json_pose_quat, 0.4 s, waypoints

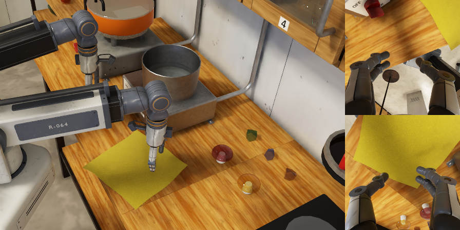R 275 -541 74, 1 0 -100, 99 11 1, 59, tips 0 -39 145, 12 37 146, -12 37 146. L 444 -265 145, 1 0 -100, -96 -29 -1, 55, tips 0 37 145, 12 -35 146, -12 -35 146. Camera -507 -753 967, 73 16 -66, 26 -96 6
{"right": {"position": [0.275, -0.541, 0.074], "rotation": [0.004, 0.668, 0.744, 0.006], "gripper": 0.059, "thumb": [0.000, -0.039, 0.145], "index": [0.012, 0.037, 0.146], "middle": [-0.012, 0.037, 0.146]}, "left": {"position": [0.444, -0.265, 0.145], "rotation": [0.004, -0.802, 0.597, -0.005], "gripper": 0.055, "thumb": [0.000, 0.037, 0.145], "index": [0.012, -0.035, 0.146], "middle": [-0.012, -0.035, 0.146]}}

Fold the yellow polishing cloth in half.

{"right": {"position": [0.259, -0.550, 0.077], "rotation": [0.003, 0.756, 0.654, 0.006], "gripper": 0.062, "thumb": [0.000, -0.040, 0.145], "index": [0.012, 0.039, 0.146], "middle": [-0.012, 0.039, 0.146]}, "left": {"position": [0.395, -0.322, 0.116], "rotation": [0.003, -0.693, 0.721, -0.006], "gripper": 0.061, "thumb": [0.000, 0.040, 0.146], "index": [0.012, -0.039, 0.147], "middle": [-0.012, -0.039, 0.147]}}
